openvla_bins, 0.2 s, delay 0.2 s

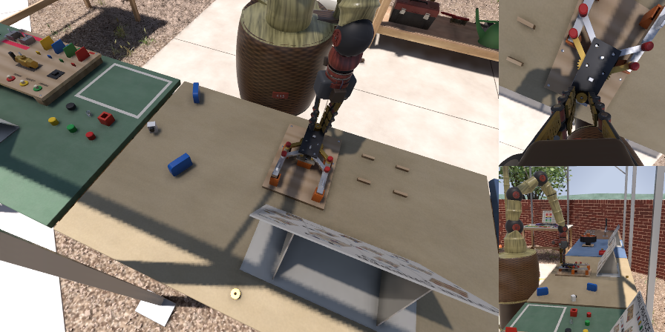R 218 -133 773, -3 55 83, -99 6 -8, 26. Base. Camera 1501, 4 -55 -83

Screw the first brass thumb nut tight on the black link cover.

129 128 128 131 79 55 50 128 128 128
